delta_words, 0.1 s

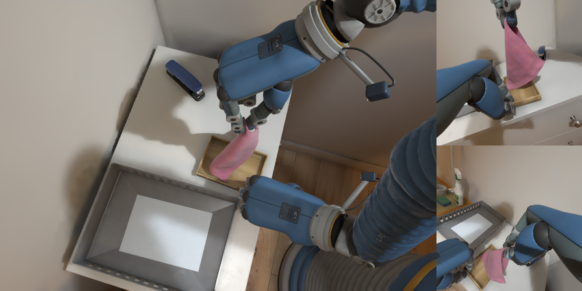R 54 575 241, -4 99 -15, -100 -4 -1, 0, tips 26 61 198, 35 84 201, 11 72 101, -19 69 90. L 105 785 138, -15 95 29, 95 22 -22, 0, tips 26 -61 198, 30 -87 201, 11 -71 107, -19 -67 95. Camera 817, 0 95 31, 100 0 0

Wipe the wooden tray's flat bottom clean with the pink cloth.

R right 14 up 48 away 45 tipaway 4 cw 4 tipright 2t503522492i500475490m500499501r500500500 L down 1 tipaway 0t501495498i501507498m500500499r500500499
